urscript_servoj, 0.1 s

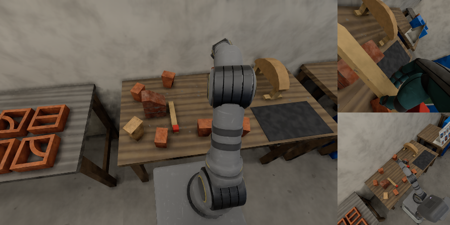R joints 0 30 -21 86 -28 62 82, 484 -221 257, -11 4 -99, 0 -100 -4, 26, tips 13 19 104, 17 58 105, 4 58 106. Torso joints 571. Base. Head -8 55. Camera 11 150 772, 57 -8 -82, -14 -99 0
servoj([-0.0025, 0.5172, -0.3750, 1.5068, -0.4816, 1.0887, 1.4288])
rq_move(173)
set_thumb([0.013, 0.019, 0.104])
set_index([0.017, 0.058, 0.105])
set_middle([0.004, 0.058, 0.106])
set_torso([0.571])
set_base([0.000, 0.000, 0.0000])
set_head([-0.1410, 0.9602])

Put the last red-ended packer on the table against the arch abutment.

servoj([0.0000, 0.5183, -0.3747, 1.5047, -0.4799, 1.0883, 1.4261])
rq_move(221)
set_thumb([0.016, 0.052, 0.091])
set_index([0.017, 0.035, 0.097])
set_middle([0.004, 0.045, 0.101])
set_base([-0.004, 0.019, 0.0000])
